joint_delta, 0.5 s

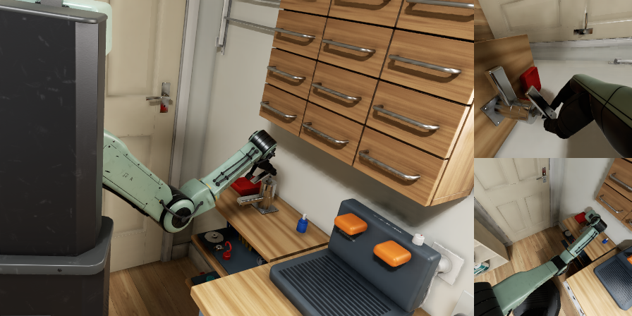R joints 56 38 81 31 -68 -95, 592 -597 163, 31 -70 -64, 92 40 0, 10, tips 19 35 148, 21 74 150, 8 54 76, -13 51 67. Torso joints 553. Base. Camera -593 -187 701, 90 -21 -38, -16 -97 16

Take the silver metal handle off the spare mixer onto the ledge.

R563480496568415463490t502518495i502482494m500500500r500501500 B500500500
